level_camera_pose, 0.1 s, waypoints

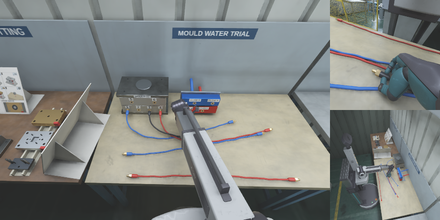R 183 820 509, 45 88 14, 4 14 -99, 0, tips 18 35 106, 19 60 103, 7 32 76, -9 29 70, -17 30 59. Base. Camera 822, 0 75 66, 100 0 0
R546705377545588514504514401000t500500500i500500500m500500500r500500500l500500500 B500500500

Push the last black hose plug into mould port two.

R549701380540591514493518402000t503526478i505479482m500499496r500500495l500500499
